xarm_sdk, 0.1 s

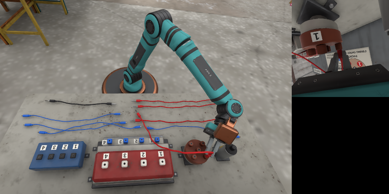R 899 -1 124, 50 -79 -36, 84 54 0, 13. Base. Camera 892 -355 720, -50 32 -81, 44 89 8
arm.set_servo_cartesian([899.4, -0.8, 123.9, 179.8, 68.9, 122.3])
arm.set_gripper_position(103)
base.move(0.0, 0.0, 0.0)

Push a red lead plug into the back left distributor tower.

arm.set_servo_cartesian([899.5, -0.9, 123.5, 179.9, 68.8, 122.4])
arm.set_gripper_position(219)
base.move(0.2, 0.0, 0.0)
